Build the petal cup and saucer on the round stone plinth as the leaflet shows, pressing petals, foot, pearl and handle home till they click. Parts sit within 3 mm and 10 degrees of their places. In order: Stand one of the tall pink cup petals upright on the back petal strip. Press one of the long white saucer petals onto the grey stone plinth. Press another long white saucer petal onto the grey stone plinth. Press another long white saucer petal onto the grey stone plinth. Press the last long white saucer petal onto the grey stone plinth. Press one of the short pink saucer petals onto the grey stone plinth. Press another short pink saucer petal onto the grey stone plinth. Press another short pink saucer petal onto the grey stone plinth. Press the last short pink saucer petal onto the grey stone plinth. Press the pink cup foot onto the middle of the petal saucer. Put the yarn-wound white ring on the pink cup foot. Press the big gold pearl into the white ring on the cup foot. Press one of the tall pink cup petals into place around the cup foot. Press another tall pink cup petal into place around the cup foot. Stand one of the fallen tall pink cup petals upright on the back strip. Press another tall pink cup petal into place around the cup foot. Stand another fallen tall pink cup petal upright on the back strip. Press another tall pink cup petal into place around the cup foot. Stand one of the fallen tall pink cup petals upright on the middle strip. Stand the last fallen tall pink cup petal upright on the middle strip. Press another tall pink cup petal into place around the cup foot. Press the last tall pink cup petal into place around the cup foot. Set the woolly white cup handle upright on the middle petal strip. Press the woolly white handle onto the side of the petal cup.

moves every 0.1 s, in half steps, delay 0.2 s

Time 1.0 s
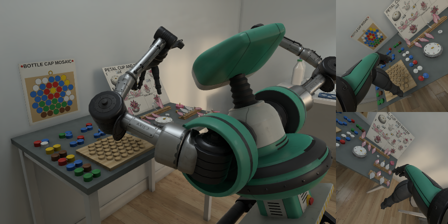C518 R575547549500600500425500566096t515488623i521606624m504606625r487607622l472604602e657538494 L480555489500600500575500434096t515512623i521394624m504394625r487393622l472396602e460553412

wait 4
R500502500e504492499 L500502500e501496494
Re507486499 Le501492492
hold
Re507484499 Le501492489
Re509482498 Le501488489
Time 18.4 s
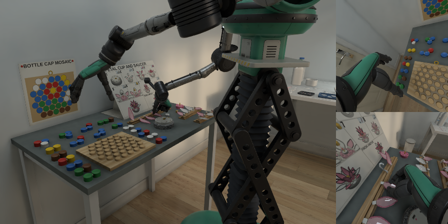C518 R484607576459586530559500581002t516535624i516560625m506544570r490541562l479540556e565533551 L438555454501600500599499511096t515512623i521394624m504394625r487393622l472396602e514488390

hold
Rt499500500i500500499
Rt499495500i499505500m500500502r500500502l500499501
Rt500489500i499510500l500499502
Rt500488501i499511501m500500502l500499503
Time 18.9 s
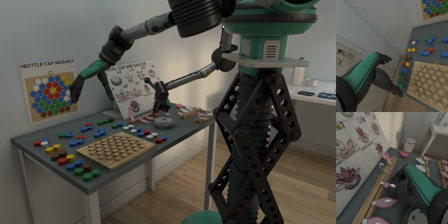C518 R484607576459586530559500581003t515534624i516560625m506544570r490541562l479540557e566533551 L438555454501600500599499511096t515512623i521394624m504394625r487393622l472396602e514488390

Rm500500502r500500502l500500502
Rm500500502
Rt500498500r500500502
Ri500501500m500500501
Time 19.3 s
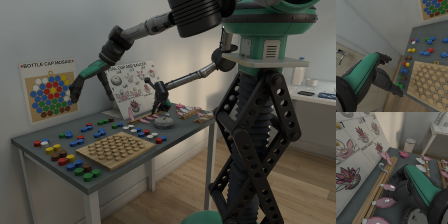C518 R484607576459586530559500581020t515522625i515571626m506544574r490540566l479539559e566533551 L438555454501600500599499511096t515512623i521394624m504394625r487393622l472396602e514488390

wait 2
R500498500
R503492497
R506486495
R511480491
R512480490
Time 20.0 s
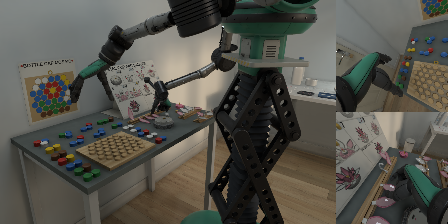C518 R484606575459586530559500581021t515522625i515572626m506544574r490541566l479539559e567533551 L438555454501600500599499511096t515512623i521394624m504394625r487393622l472396602e514488390

R514482491
R509486492
R505490496
hold
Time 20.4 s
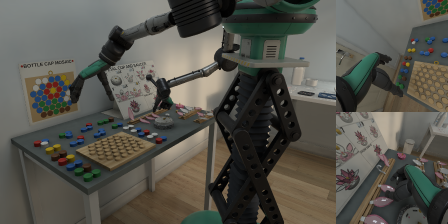C518 R487602574459586530559500581021t515522625i515572626m506544574r490541566l479539559e570532552 L438555454501600500599499511096t515512623i521394624m504394625r487393622l472396602e514488390

R500498500
hold
hold
R499508498501500502500
R496518498504498502500
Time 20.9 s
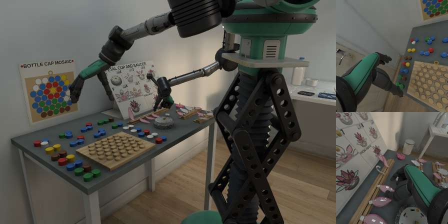C518 R487601573459586530559500581021t515522625i515572626m506544574r490541566l479539559e570532552 L438555454501600500599499511096t515512623i521394624m504394625r487393622l472396602e514488390

R491528502
R488530505504498502500
R489528506
R492524506e482500500
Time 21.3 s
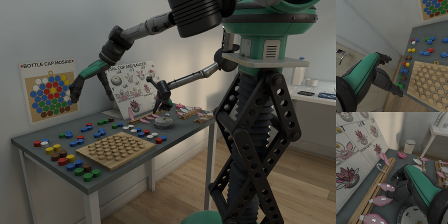C518 R485607574457585532558498582021t515522625i515572626m506544574r490541566l479539559e567533550 L438555454501600500599499511096t515512623i521394624m504394625r487393622l472396602e514488390

R494518505e483500501
R495512504
R498506501
hold
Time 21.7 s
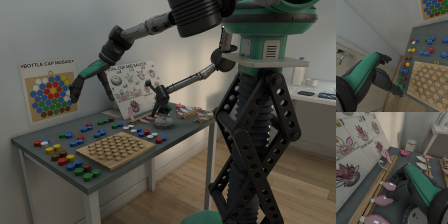C518 R484610575457585532558498581021t515522625i515572626m506544574r490541566l479539559e564533550 L438555454501600500599499511096t515512623i521394624m504394625r487393622l472396602e514488390

hold
Rt500506500i500494500
hold
Rt500506500i500494500
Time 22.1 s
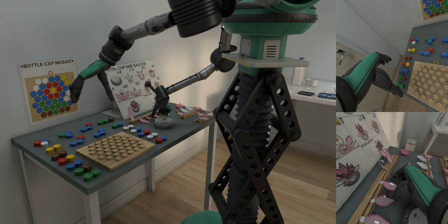C518 R484610575457585532558498582020t515523625i515571626m506544574r490541566l479539559e564533550 L438555454501600500599499511096t515512623i521394624m504394625r487393622l472396602e514488390

Rt500505500i500494500
Rt500505500i500494500
Rt500505500i500493500
Rt500503499i500496499r500500499
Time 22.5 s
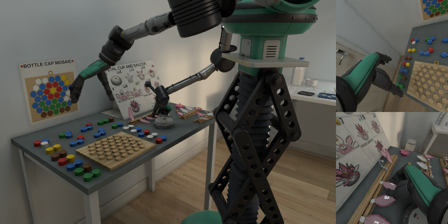C518 R484610575457585532558498582009t515529625i515564626m506544574r490541566l479539559e564533550 L438555454501600500599499511096t515512623i521394624m504394625r487393622l472396602e514488390

Rm500500498r500500498l500500498
Rm500500497r500500497
Rl500500498
hold
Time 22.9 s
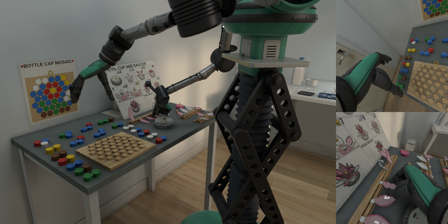C518 R484610575457585532558498582007t515530624i515561625m507544572r490541564l479539558e564533550 L438555454501600500599499511096t515512623i521394624m504394625r487393622l472396602e514488390

Rt500501499
Rt500498500i500503500m500500501r500500501l501500501
Rt500495500i500507500m500500502r500500502l500500502
Rt500495500i500508500
Rt499495500i499508500m500500502r499500502l500500502
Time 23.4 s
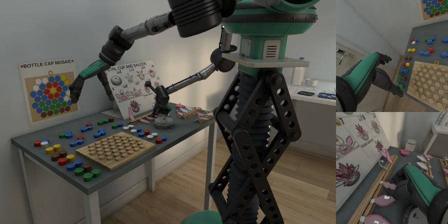C518 R484610575457585532558498582010t515528624i516563625m507544572r491540564l479539558e564533550 L438555454501600500599499511096t515512623i521394624m504394625r487393622l472396602e514488390

Rt500498500i500503500
Rr500500501
hold
R500502500
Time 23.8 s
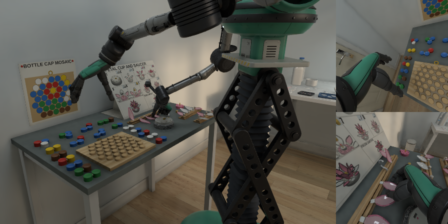C518 R484610575457585532558498582017t515524624i516569625m507544574r490540566l479539560e564533550 L438555454501600500599499511096t515512623i521394624m504394625r487393622l472396602e514488390

R500504500i499500500
R500506500
hold
hold
hold
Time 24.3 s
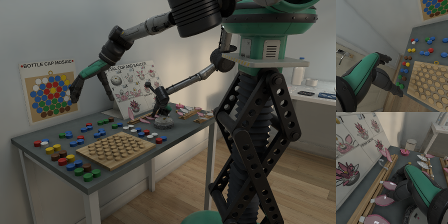C518 R484611575457585532558498582017t515524624i515569625m507544574r490540566l479539560e564533549 L438555454501600500599499511096t515512623i521394624m504394625r487393622l472396602e514488390

Rt500504500i500495500
hold
Rt500504500i500495500
Rt500499500i500499500
Rt500502499i501497499m500500499r500500499l500500499
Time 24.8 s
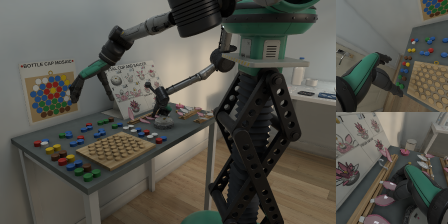C518 R484611575457585532558498582014t515526624i515566626m507544574r490540566l479539560e564533549 L438555454501600500599499511096t515512623i521394624m504394625r487393622l472396602e514488390

Rm500500498r500500497l500500498
Rt500504499i500496499m500500497l500500497
Rr500500497
Ri500497500m500500498
hold
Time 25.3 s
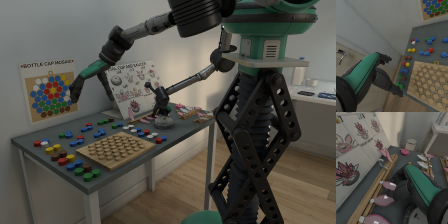C518 R484611575457585532558498582013t515527624i515565625m507544571r490540563l478539557e564533549 L438555454501600500599499511096t515512623i521394624m504394625r487393622l472396602e514488390

Rl501501499
R500496500
R500492500
R500488500
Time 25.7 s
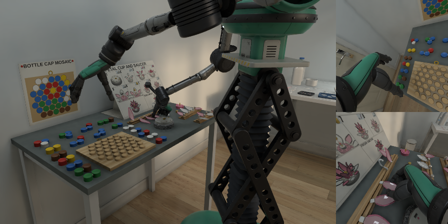C518 R484611575457585532558498582013t515527624i515565626m507544570r490540562l479540556e564533549 L438555454501600500599499511096t515512623i521394624m504394625r487393622l472396602e514488390

R500484500
R500486500
R501490502
R500494500
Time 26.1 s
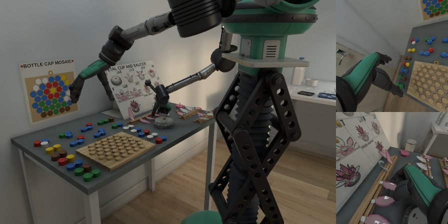C518 R484608575457585532558499582013t515527624i515565626m507544570r490540562l479540556e565533550 L438555454501600500599499511096t515512623i521394624m504394625r487393622l472396602e514488390

hold
hold
R498492501
R498484504
R496476508
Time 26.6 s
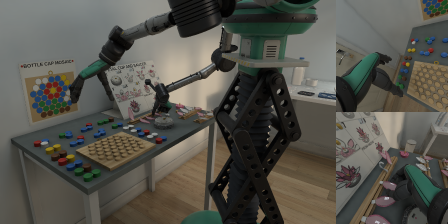C518 R484608575457585532558498582013t515527624i515565626m507544570r490540562l479540556e565533550 L438555454501600500599499511096t515512623i521394624m504394625r487393622l472396602e514488390

R495474512500496497500
R495480512498484494500
R496488508494472489500
R498492507492460484500e524478551
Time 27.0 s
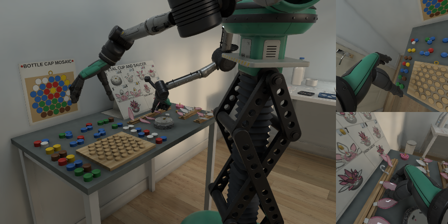C518 R483603577458585531556498583013t515527624i515565626m507544570r490540562l479540556e567532553 L438555454501600500599499511096t515512623i521394624m504394625r487393622l472396602e514488390

R498492507492452481500e523472559
R498492510492444478500e519464564
R496492508494440474500e515460565
R496492508497438471500e507456565
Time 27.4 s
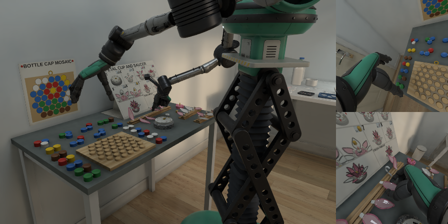C518 R482602578461591514530498596013t515527624i515565626m507544570r490540562l479540556e571527564 L438555454501600500599499511096t515512623i521394624m504394625r487393622l472396602e514488390

R495494507500436472500e500454562
R495492507501436473500e493452558
R495494507504438473500t501503500e488452554
R495494504508438475500e481452549
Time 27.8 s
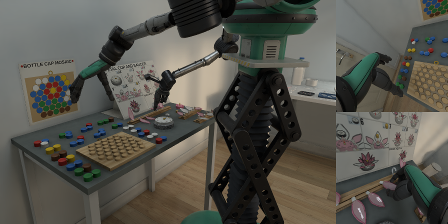C518 R482600579480598498479498598012t515527624i515565626m507544570r490540562l479540556e571517577 L438555454501600500599499511096t515512623i521394624m504394625r487393622l472396602e514488390

R494492505511436475500
R495492504515436477500
R495494504516438479500
R496494501519438482500
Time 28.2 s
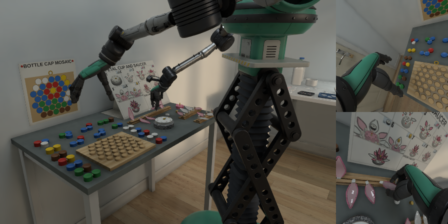C518 R481599580496600499443499582012t516527624i515565626m507544570r490540562l479540556e567508586 L438555454501600500599499511096t515512623i521394624m504394625r487393622l472396602e514488390

R496494501520438483500
R498496501524438485500
R500496500524438488500
R500494500524436491500
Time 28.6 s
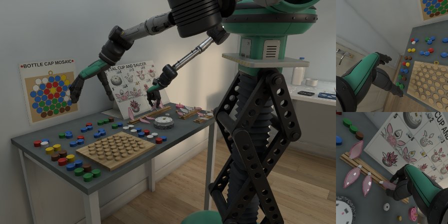C518 R480598581507599514413499550012t516527624i515565626m507544570r490540562l479540556e563501591 L438555454501600500599499511096t515512623i521394624m504394625r487393622l472396602e514488390

R500494500526436494500
R503496500526438497500
R503498500526438500500
R504498502525438502500e495472512
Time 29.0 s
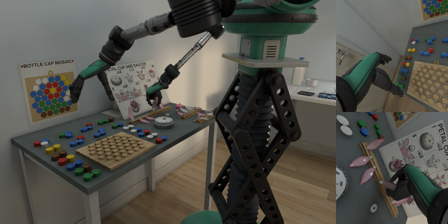C518 R480597581501594535400499507012t516527624i515565626m507544570r490540562l479540556e561495594 L438555454501600500599499511096t515512623i521394624m504394625r487393622l472396602e514488390

R505498503526438507500
R502496506525438511500
R504498505522438511500
R505498506520442512500t499503499i500496499
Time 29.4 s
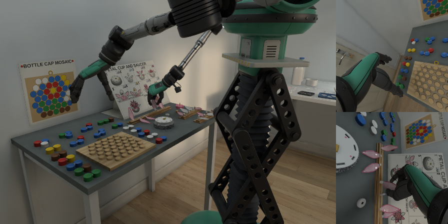C518 R479596583476584549409499458012t516528624i515565626m507544570r490540562l479540556e561490596 L438555454501600500599499511096t515512623i521394624m504394625r487393622l472396602e514488390

R504500507517448512500t499502500
R500500500500502500500t499500500i500499500m499500504r500500504l500499504
Rt499502501i500497501
Rt500503501l500499503
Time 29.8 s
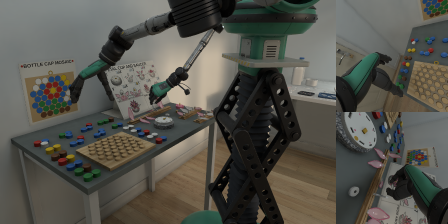C518 R479595584456576547427500432007t515531624i515561625m507544570r490540562l479540556e565490596 L438555454501600500599499511096t515512623i521394624m504394625r487393622l472396602e514488390

Rt500504500i501496500m500500501
Rt500505500i501494500
Rt500506500i501494500
Ri500494500
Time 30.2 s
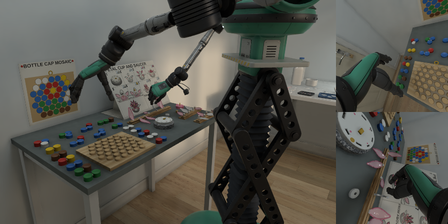C518 R479595583463579549419500441003t515533624i516558626m506544574r490540566l479539560e564490596 L438555454501600500599499511096t515512623i521394624m504394625r487393622l472396602e514488390

Rt500502500i500497500
R500494497i499505501
R501488494t500501500i500501500
R504488486t500496500i499510501
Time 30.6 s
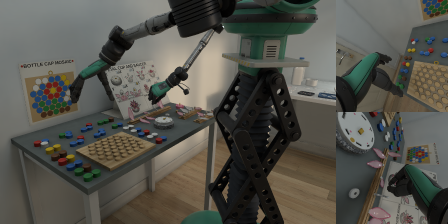C518 R479595583463579549419499441000t515538625i516553626m506544574r490540566l479539560e564490596 L438555454501600500599499511096t515512623i521394624m504394625r487393622l472396602e514488390

R507494476499502498500t500490500i498514501
R505500475495510497500t500485500i498518500
R500498482489522493500t500485500i499518500
R498498488484534490500i500514499
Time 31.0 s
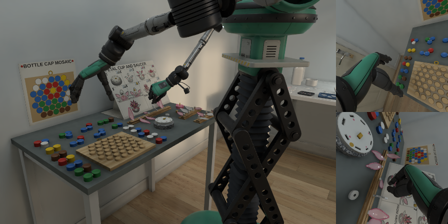C518 R480594579465580549418500443008t515530625i515563628m506544574r490540566l479539560e563489597 L438555454501600500599499511096t515512623i521394624m504394625r487393622l472396602e514488390

R498500491480542491500i500506499
R496500493477548491500i500501499
R495500491472552492500
R495500491469556494500
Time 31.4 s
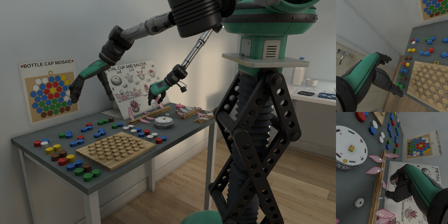C518 R480594577481587545407499464024t515520625i515574627m506544574r490540566l479539560e561490596 L438555454501600500599499511096t515512623i521394624m504394625r487393622l472396602e514488390

R499502493468558495500e498514494
R499502493467556498500
R501502494468556503500
R501502494469556507500
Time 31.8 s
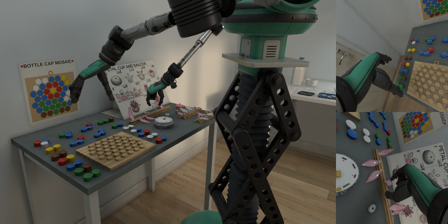C518 R481595575500596528400499502024t515520625i515574626m506544574r490540566l479539560e561493595 L438555454501600500599499511096t515512623i521394624m504394625r487393622l472396602e514488390

R502502496471556509500
R503502495472556513500
R503504495473558514500e529532481
R504504492474556519500
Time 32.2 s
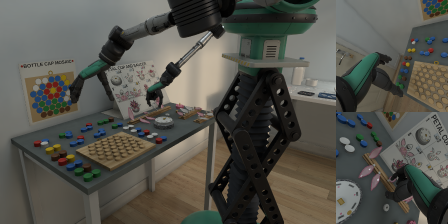C518 R481596573501600503411499546024t515520625i515574626m506544574r490540566l479539560e566498592 L438555454501600500599499511096t515512623i521394624m504394625r487393622l472396602e514488390

R504506492475556520500
R505506491478556523500
R505506491482556525500e545552450
R507506489483556527500e541554443
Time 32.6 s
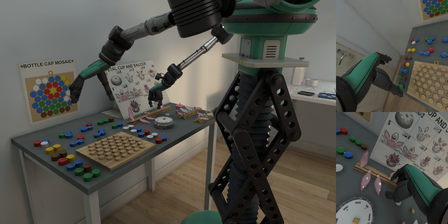C518 R481597571487599489433500574024t515520625i515574626m506544574r490540566l479539560e574507586 L438555454501600500599499511096t515512623i521394624m504394625r487393622l472396602e514488390

R504506489486556530500e539556434
R504508486489556530500e536560424
R504508486491556530500e527558416
R503508485496554529500e515552418
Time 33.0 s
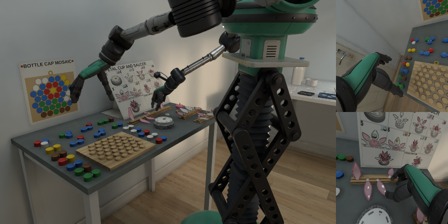C518 R482598569463592487467499594024t515520625i515574626m506544574r490540566l479539560e582518573 L438555454501600500599499511096t515512623i521394624m504394625r487393622l472396602e514488390

R501508486497548528500
R500508487499540524500
R500508490501534520500
R499508493503524513500
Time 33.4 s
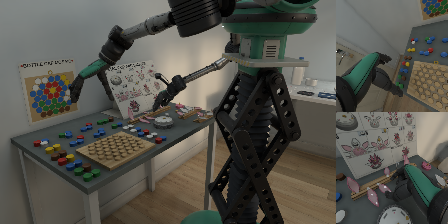C518 R482600567442581503506500600024t515520625i515574626m506544574r490540566l479539560e584527558 L438555454501600500599499511096t515512623i521394624m504394625r487393622l472396602e514488390

R499510493502516509500
R498510494
R497508497
hold
